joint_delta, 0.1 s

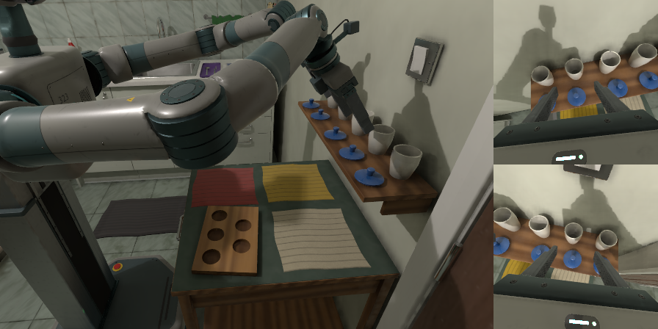R joints 99 22 -81 77 -114 80 -129, 844 -110 1161, 60 4 -80, 7 -100 0, 92. L joints 98 26 -79 78 66 -80 48, 845 150 1158, 59 -4 -80, -7 -100 0, 92. Torso joints 705. Base. Camera 525 -715 1437, 6 84 -54, 100 -8 -2

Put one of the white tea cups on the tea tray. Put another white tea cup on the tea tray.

R491445498373503459427500 L494452495382505541432500
